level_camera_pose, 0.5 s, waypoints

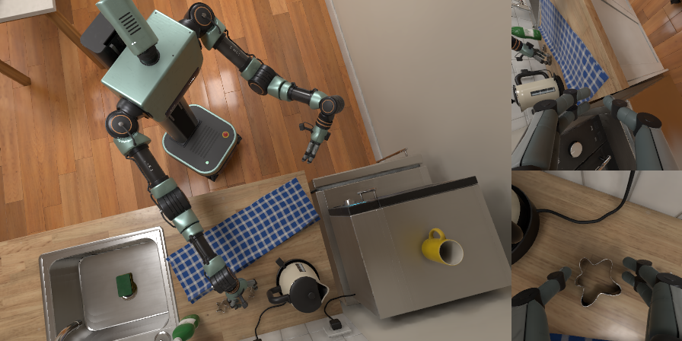R -35 1194 -312, 32 84 -44, -78 -4 -63, 73, tips 0 -46 146, 12 45 146, -12 45 146. L 215 1109 244, -28 68 -68, 26 74 62, 18, tips 0 18 146, 12 -17 147, -12 -17 147. Camera 1225, 0 99 17, 100 0 0
R491798172532584456422496437073t500500500i500500500m500500500 L554777311472568432526574562018t500500500i500500500m500500500

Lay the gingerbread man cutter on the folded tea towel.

R491801172532584455422496437074i500500501m500501501 L554777311472568432527574562017i500499500m500499500
